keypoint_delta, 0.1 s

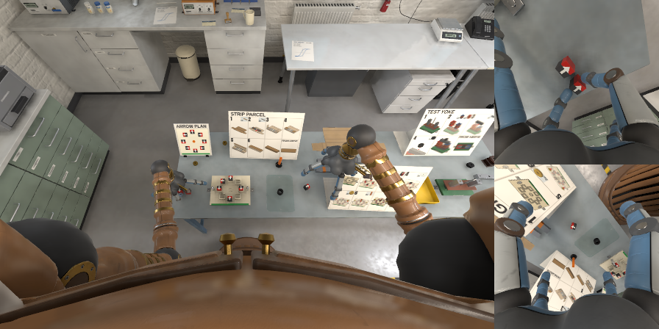R 363 809 364, 0 100 0, -100 0 0, 195, tips 0 -110 179, 109 0 179, 0 109 179, -109 0 179. L -383 1073 379, 0 100 0, 23 0 -97, 32, tips 0 26 178, 146 0 158, 0 -26 179, -144 0 160. Base. Head 0 63. Camera 1105, 0 89 45, 100 0 0

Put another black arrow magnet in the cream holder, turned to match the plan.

R500500500500500500500500500 L500500500499500504501500495t500499500i500500500m500501500r497500497 B500500500
